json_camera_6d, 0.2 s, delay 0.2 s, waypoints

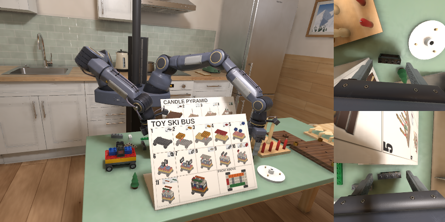R -52 158 949, 23 86 46, 42 33 -85, 82. L 409 179 958, -7 93 35, -3 35 -94, 82. Base. Camera 1298, 6 -94 -34
{"right": {"position": [-0.052, 0.158, 0.949], "rotation": [0.879, -0.388, 0.279, 0.416, 0.335, -0.845], "gripper": 0.082}, "left": {"position": [0.409, 0.179, 0.958], "rotation": [0.997, 0.073, -0.002, -0.028, 0.349, -0.937], "gripper": 0.082}, "base": [0.000, 0.000, 0.000]}

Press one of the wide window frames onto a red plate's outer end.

{"right": {"position": [-0.052, 0.190, 0.962], "rotation": [0.882, -0.376, 0.282, 0.415, 0.340, -0.844], "gripper": 0.082}, "left": {"position": [0.409, 0.179, 0.958], "rotation": [0.997, 0.079, -0.013, -0.040, 0.343, -0.939], "gripper": 0.082}, "base": [0.000, 0.000, -0.001]}
